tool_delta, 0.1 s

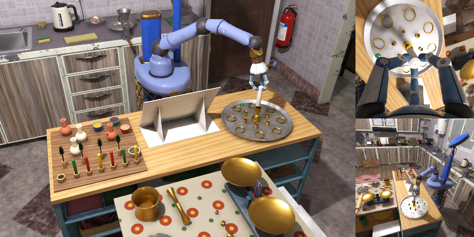R 458 951 1586, 23 96 -17, -45 -5 -89, 22, tips 0 -19 146, 16 8 146, -17 9 146. Base. Camera 1176, 0 59 81, 100 0 0

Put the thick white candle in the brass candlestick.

R499498506500500500486t500510496i491493495m510493495 B500500500
